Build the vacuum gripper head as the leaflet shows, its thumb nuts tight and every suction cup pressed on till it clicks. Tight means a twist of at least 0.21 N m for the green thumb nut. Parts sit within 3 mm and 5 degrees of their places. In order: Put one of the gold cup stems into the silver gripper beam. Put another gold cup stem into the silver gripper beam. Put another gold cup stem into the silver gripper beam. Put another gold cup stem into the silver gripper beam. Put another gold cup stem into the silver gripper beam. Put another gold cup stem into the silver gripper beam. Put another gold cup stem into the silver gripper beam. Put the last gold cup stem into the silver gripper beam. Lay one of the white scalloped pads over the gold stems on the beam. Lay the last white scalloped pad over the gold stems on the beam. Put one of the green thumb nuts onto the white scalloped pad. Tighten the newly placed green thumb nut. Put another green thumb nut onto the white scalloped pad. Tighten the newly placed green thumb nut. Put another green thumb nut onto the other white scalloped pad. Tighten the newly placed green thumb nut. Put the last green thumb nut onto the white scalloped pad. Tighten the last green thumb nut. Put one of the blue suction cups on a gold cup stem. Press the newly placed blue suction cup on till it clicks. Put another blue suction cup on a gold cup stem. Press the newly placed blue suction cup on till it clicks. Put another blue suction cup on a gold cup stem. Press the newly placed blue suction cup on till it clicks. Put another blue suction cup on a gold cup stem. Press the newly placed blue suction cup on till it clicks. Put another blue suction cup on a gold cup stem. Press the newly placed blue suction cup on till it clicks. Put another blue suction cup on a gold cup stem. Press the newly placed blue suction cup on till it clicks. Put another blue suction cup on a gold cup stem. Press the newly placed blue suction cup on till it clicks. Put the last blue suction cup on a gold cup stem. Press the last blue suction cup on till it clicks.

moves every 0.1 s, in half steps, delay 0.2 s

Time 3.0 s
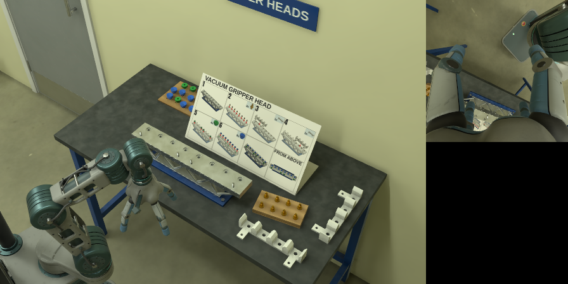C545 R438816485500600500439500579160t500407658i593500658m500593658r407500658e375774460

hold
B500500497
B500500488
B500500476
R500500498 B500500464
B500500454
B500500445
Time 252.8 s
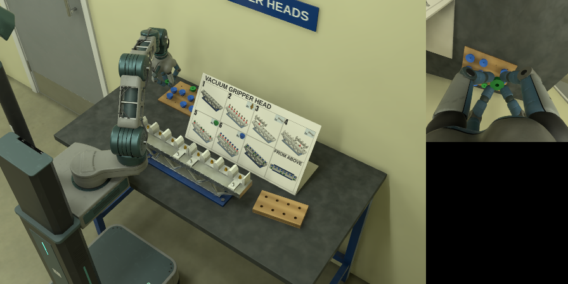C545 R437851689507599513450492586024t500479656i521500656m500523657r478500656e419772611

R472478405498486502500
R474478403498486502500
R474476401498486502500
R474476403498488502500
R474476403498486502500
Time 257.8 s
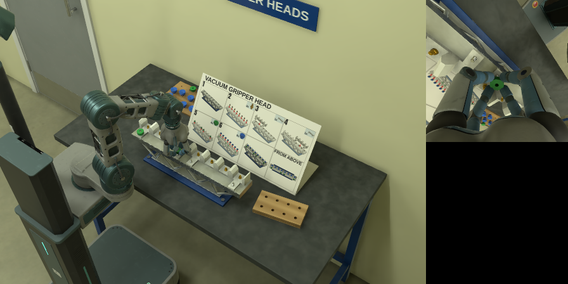C545 R453855589501599514421492561024t500479656i521500656m500522656r478500656e403756539

R500508500i485502493m499483492r516502492
R500506500i485502493m499483492r516502492
R500504500i485502493m499483492r516502492
Ri485502493m499483492r516502492
Ri485502493m499483492r516502492
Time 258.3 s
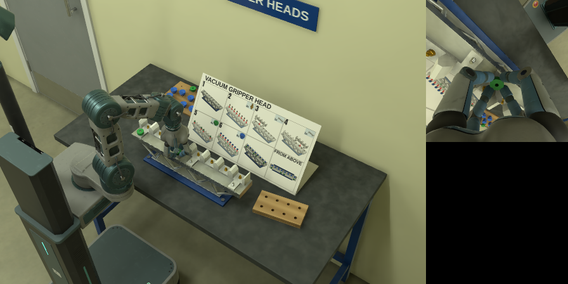C545 R453857589501599514421492561024t500479656i521500656m500522656r478500656e404757540

Ri485502493m499483492r516502492
Ri485502493m499483492r516502492
Ri485502493m499483492r516502492
Ri485502493m499483492r516502492
Ri485502493m499483492r516502492
Ri485502493m499483492r516502492
Rt500504498i492501496m500491496r508501496
Rt500499500i500500499m500500499r501500500
Rt500498500i502500500m500502500r498500500
Rt500498500i502500500
hold
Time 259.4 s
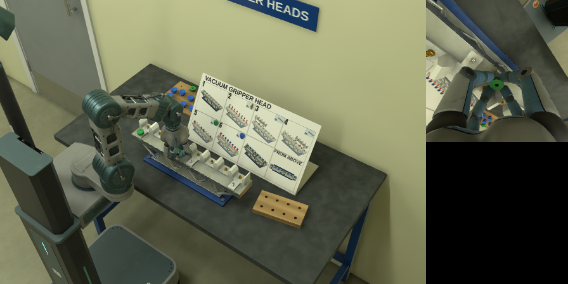C545 R453857589501599514421492561027t500478657i522500656m500523657r477500657e404757540

hold
R500496500
R500490500
R500484500496500499500r501500499
R502480502492500500500
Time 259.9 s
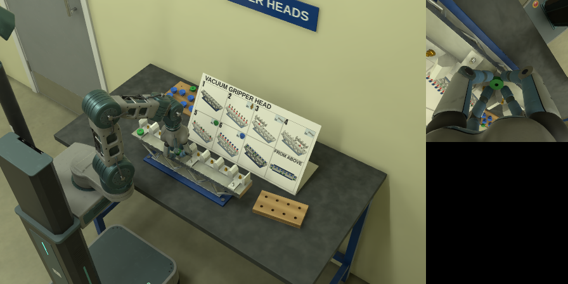C545 R453857589501599514421492561029t500476657i523500656m500525657r475500657e404757540

R501482506485500501500t500510501i491500501m500490501r510500501
R499486506479500502500r509500501
R499492506482498501500t500509501i491500501m500490501r510500501
Rt500506497i492500496m500491496r508500496
Rt500502500i497500500m500497500r503500500
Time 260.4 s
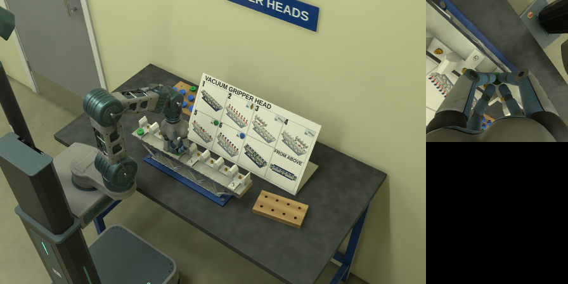C545 R453852589500600502421498562013t500484658i517500657m500517658r483500657e405756542

R500502498
R500506498t500499501
R500508500
R500510500
R502510500
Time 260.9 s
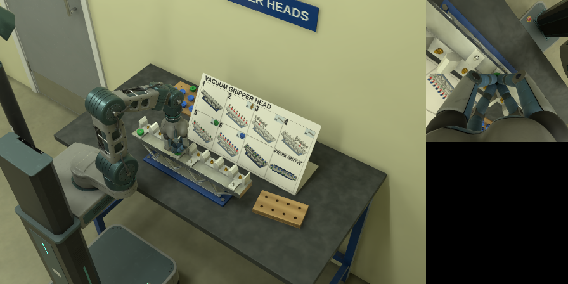C545 R453853589500600500421500561007t500487658i513500657m500513658r487500657e407757543

R502512500500514500500
R502512500500536500500
R502512500500562500500
R502512500500586500500
R502512500500600500500
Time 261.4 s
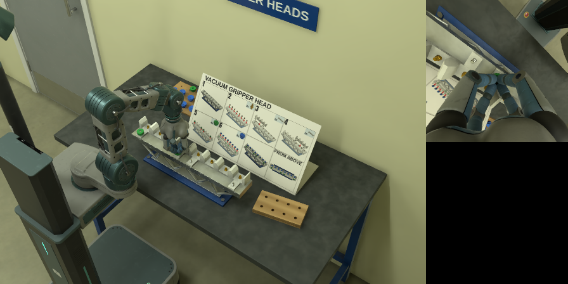C545 R453853589500600500432500573007t500487657i513500657m500513657r487500657e407756544

R502512500500604500500m500501500r501500500
R502512500500606502500
R502512500500606502500
R500512500500606500500
R500512500500606500500t500500501
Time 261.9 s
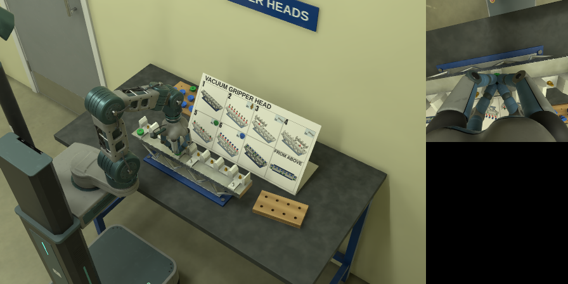C545 R453854589500600500515500599007t500487657i513500657m500513657r487500657e407756544

R500512498500606500500
R500512498500606502500i500500501e506500501
R500512498500606500500e508500500
R500512500500606500500
R500512500500606500500
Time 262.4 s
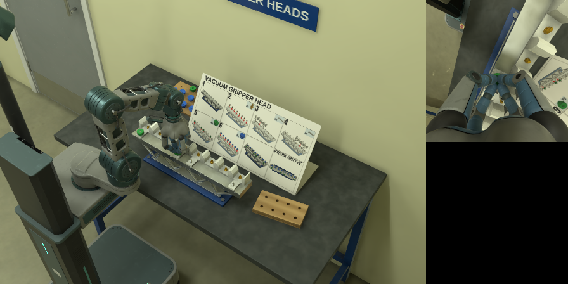C545 R453854589500600500589500546007t500488657i513500657m500513657r488500657e406757544

R500512500500606500500
R500512498500606500500m500499500r499500500
R500512498500606500500
R500512498500606500500
R500510498500606500500t500498500
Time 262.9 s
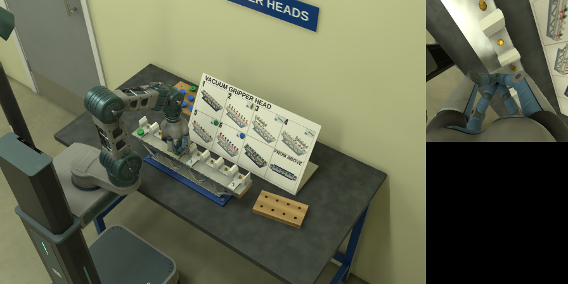C545 R453854590500600500589500455007t500488657i513500658m500513657r487500657e406756545

R500510498500606502500
R500510500498606502500
R498510500498606502500e505500505
R498510500500606500500i501500500r501500500
R498510498500596500500
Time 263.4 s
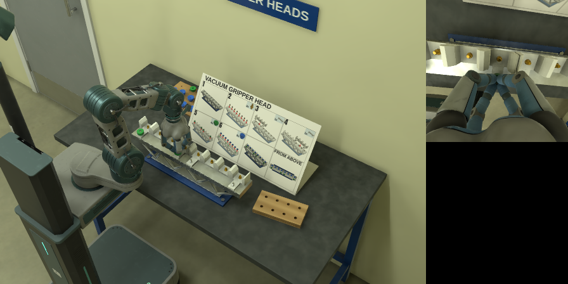C545 R453854590500600500515500401008t500486657i512500657m500513657r487500657e405757546

R498510498500578502500
R498510500500552502500t500500501
R498510500500524500500i501500501m500500501r500500501
Rt500501501
Ri501500501
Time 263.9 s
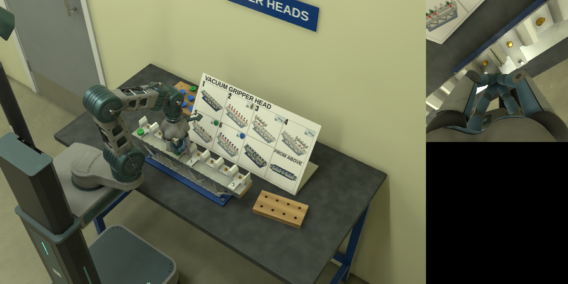C545 R453854590500600501450501413007t500487657i513500657m500513657r487500657e404757546

hold
R498510498i501500500m500501500
R498502498r499500500
R498496498498498502500t500500499
R498494498498478502500
R500496500500452500500i499500500
R500500502500426500500
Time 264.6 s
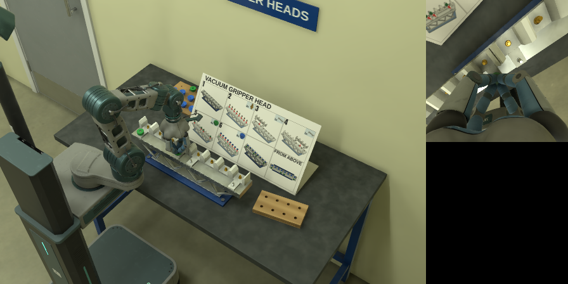C545 R453853589500600500451500413007t500487658i514500658m500513658r487500658e404757546

R500500500500408500500
R500500500500398500500
R500500500500396500500
R500500500500396500500
R500500500500396500500
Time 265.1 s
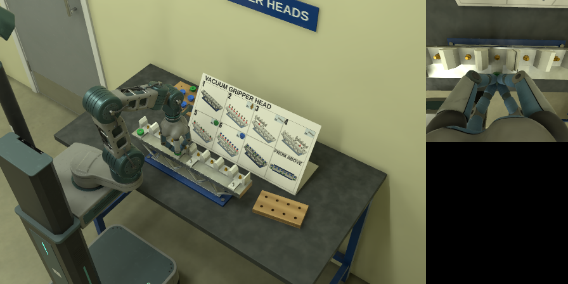C545 R453853589500600500524500403007t500487657i513500658m500513658r487500658e404757545

R500500500500396500500
R500500500500396500500
R500500500500396500500
R500500500500396500500
R500500500500396500500
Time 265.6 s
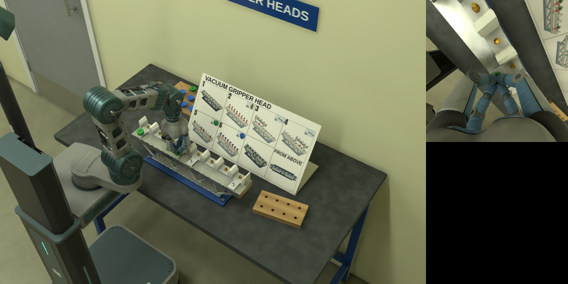C545 R453853589500600500593500463007t500487657i513500658m500513658r487500658e405757544

R500502500498396500500
R500502500498396500500
R500500500500396500500
R500500500500396500500
R500500500500396500500
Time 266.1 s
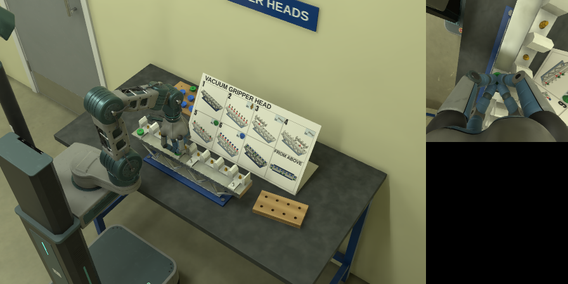C545 R453853589500600500585500553007t500487657i513500658m500513658r487500658e405757544

R500500502500396500500
R500500500498396500500
R500500500498396500500
R500500500500396500500
R500500500500396500500
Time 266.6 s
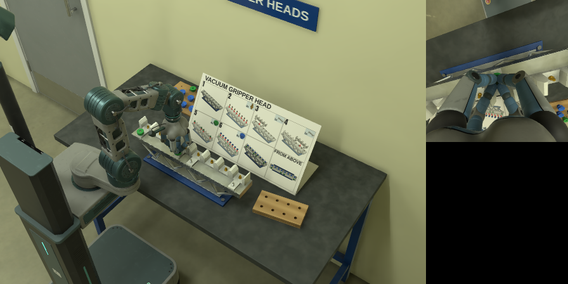C545 R453853589500600500506500600007t500487657i513500658m500513658r487500658e406757544

R500500500500396500500
R500500500500396500500
R500500500500396500500
R500500500500398500500
R500500500500398498500
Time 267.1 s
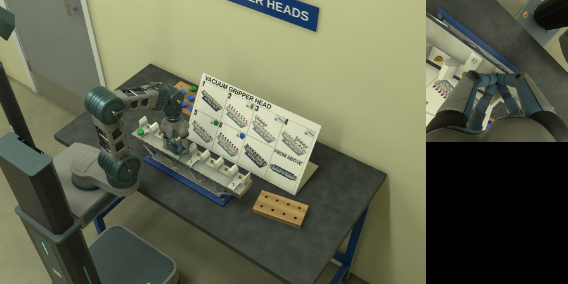C545 R453853589500600500423500564007t500487657i513500658m500513658r487500658e406757544

R500500500500396498500
R498500500500398500500
R500500500500414500500
R500500500500436500500
R500504500500464500500
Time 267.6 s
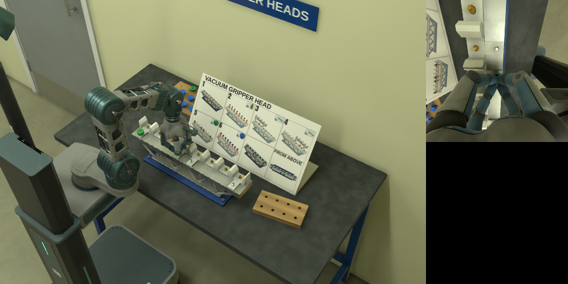C545 R453853589500600500403500477007t500487657i513500658m500513658r487500658e406757543

R500508500
R500510500
R500510500500504498500
R500510500500524500500
R500510500500548500500
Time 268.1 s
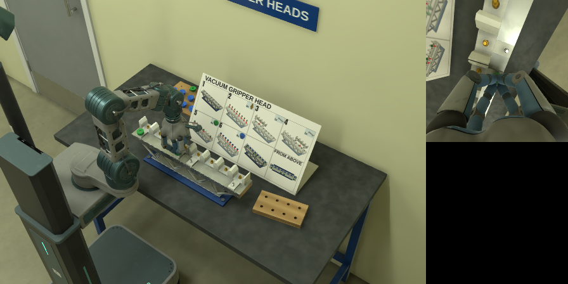C545 R453854589500600500410500456007t500487657i513500658m500513658r487500658e407756544

R500510500500576500500m500499500
R500510500500596500500r501500500
R500510500500604502500e510500502
R500510500500606502500i501500500m500499499e510500500
R500510500500606500500m500498499
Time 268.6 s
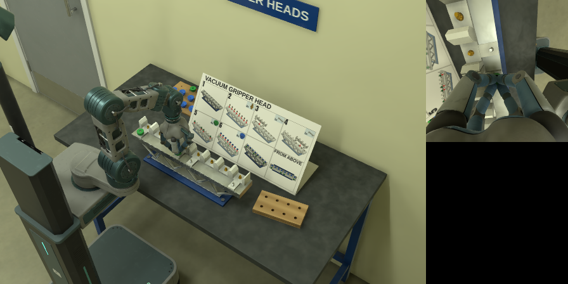C545 R453854589501600500401501513008t500487657i513500657m500514658r487500657e406757544

R500510500500606500500
R500510500500606502500m500498499
R500508498500608502500t500500501r499500501
R500508498500608502500i501500501
R500508498500606500500
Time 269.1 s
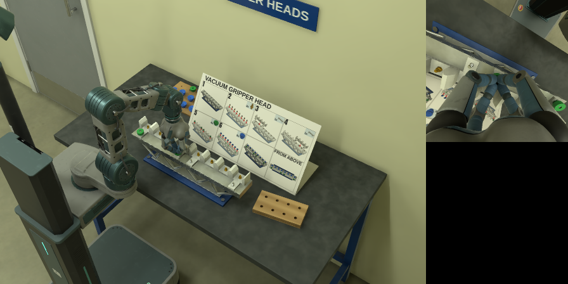C545 R452854589501600500452500588008t500487657i513500657m500514658r488500657e407756544

R500510498500606500500t500499501i500500501m500497499
R500510498500606502500m500496498
R500508498502606502500r499500500
R500508498500606500500
R498508498500608500500t500498500
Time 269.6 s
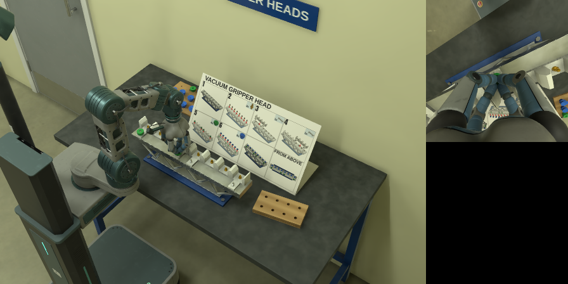C545 R453854590500600500543500590008t500488657i513500657m500514658r488500657e407756544

R500508498500608500500m500495497
R500508498500606500500e504500499
R498508498500606500500
R498508498500606500500t500499501
R498508498500606502500m500494498
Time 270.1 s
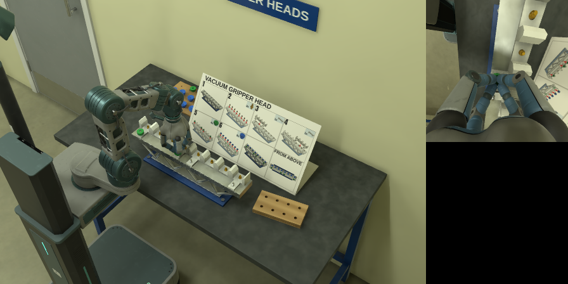C545 R453854590501600500598499518009t500487657i513500657m500514658r487500657e406756544

R500508498500608502500i501500500m500499500
R500508498500608500500m500501501
R500508498500606500500
R500508498500606500500i501500501
R500508498498606500500
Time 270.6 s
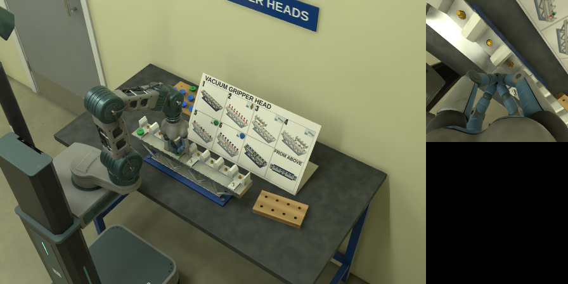C545 R453854590500600501572500431006t500487657i513500657m500512657r487500657e406757545

R500508498498606502500e504500503
R500508498500608502500e504500501
R500508498500604500500e501500504
R498508498498588500500
R498508498498566500500m500501500
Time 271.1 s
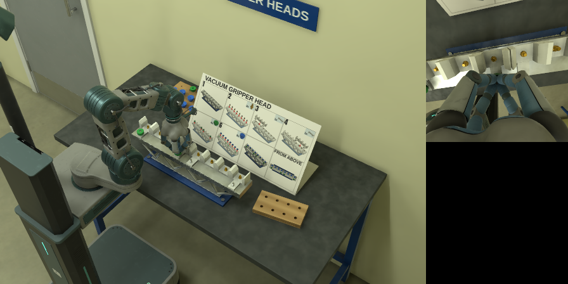C545 R453854590500600501487501401006t500487657i513500657m500512657r487500657e405757545

R498508498500538502500
R498508498500516502500
hold
hold
R498502498
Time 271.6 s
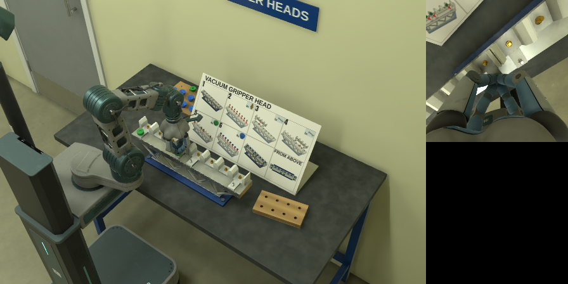C545 R453854590500600500449501414007t500487657i513500657m500513657r487500657e404757546

R498496498500498502500
R500494498500478500500
R500496500500454500500
R500500500498426500500t500501499i499500499
R500502500498408500500
R500500500500398500500
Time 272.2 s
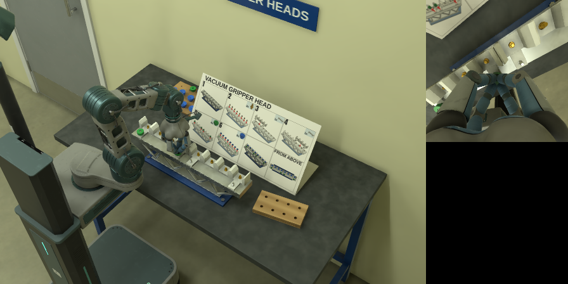C545 R453853589500600500464500407008t500486658i514500658m500513657r487500657e404757545

R500500500500396500500
R500500500500396500500
R500500502500396500500
R500500500500396500500
R500500500500396500500
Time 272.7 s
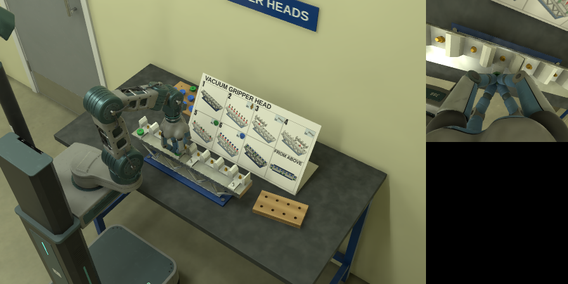C545 R453853589501600500550500413008t500487657i513500657m500513657r487500657e405757545

R500500500500396500500
R500500500500396500500
R500500500500396500500
R500500500498396500500
R500500500498396500500
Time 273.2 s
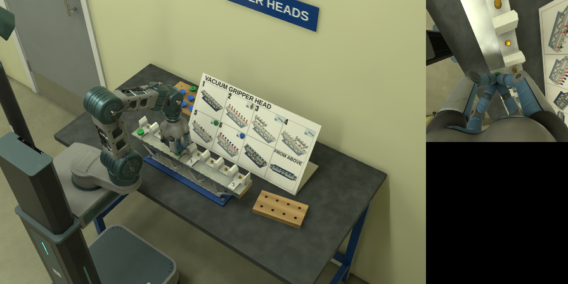C545 R453853589500600500599500490008t500487657i513500657m500513657r487500657e405757544

R500500500500396500500
R500500500500396500500
R500500500498396500500
R500500502498396500500
R500500502500396500500
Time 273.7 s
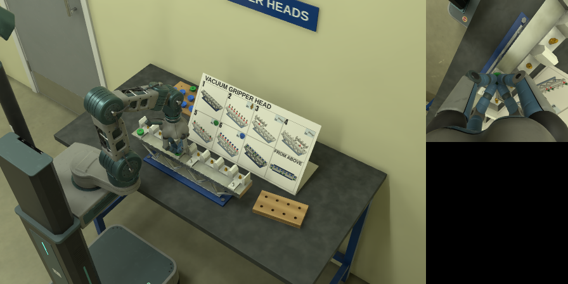C545 R453853589500600501566499575008t500487657i513500657m500513657r487500657e406757544

R500500500500396500500
R500500498500396500500
R500500500500396500500
R500500500500396500500
R500500500498396500500
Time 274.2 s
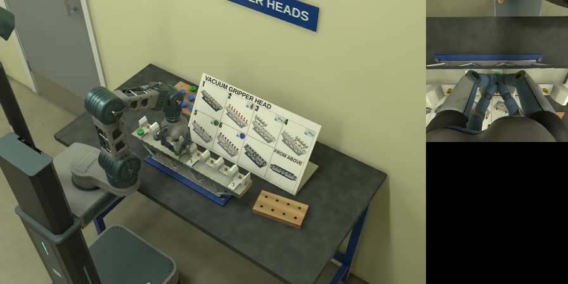C545 R453853589500600500478500598008t500487657i513500657m500513657r487500657e406757544

R500500500498396500500
R500500500500396500500
R500500500500396500500
R500500500500396498500
R500500502500400500500
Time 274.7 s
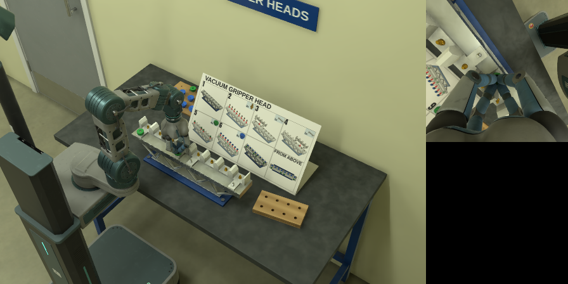C545 R453853589500600500408500540008t500487657i513500657m500513657r487500657e406756544

R500500500500416500500
R500500500500436500500
R500504500500464500500
R500508500
R500512500
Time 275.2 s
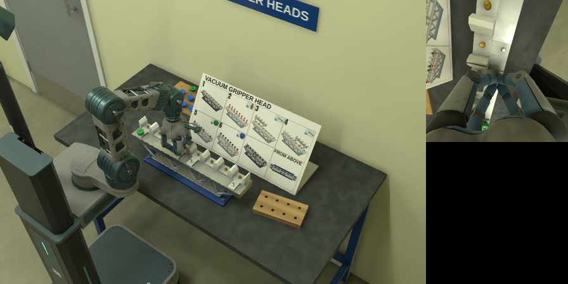C545 R453853589500600500408500461008t500487657i513500657m500513657r487500657e407756544

R500512500500504500500
R500512500500524500500
R500512500500548500500
R500512500500574500500t500500501i500500501
R500512500500594500500i499500500
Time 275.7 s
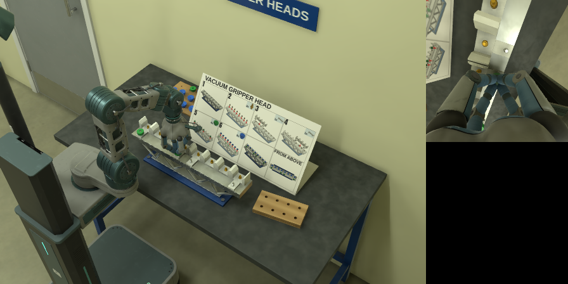C545 R453854589500600500408500462007t500487657i513500657m500513657r487500657e407756544

R500512500500604502500t500503499i495500498m500495498r505500498e506502499
R500512498500608502500t500504498i493500497m500493497r507500497e508502500
R498512498500608502500t500503499i495500498m500495498r505500498e506500501
R498510500500606500500t500501500i497500499m500497499r503500499
R498510500500606500500m500498499
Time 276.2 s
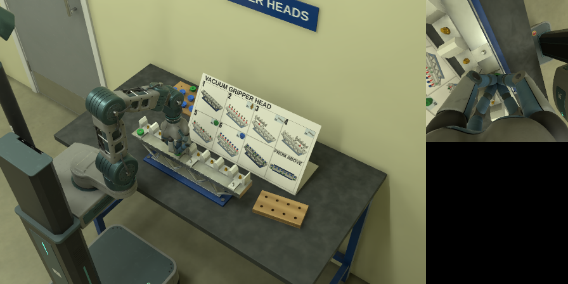C545 R453854589501600500408500540004t500489657i511500657m500512656r488500657e407757544

R500510500500606502500i498500499r502500499
R500510500502606502500i499500500m500499500r501500500
R500510500502606500500t500499500
R500510500500606500500m500499500r501500500
R500510500500606502500i500500501m500500501r499500500
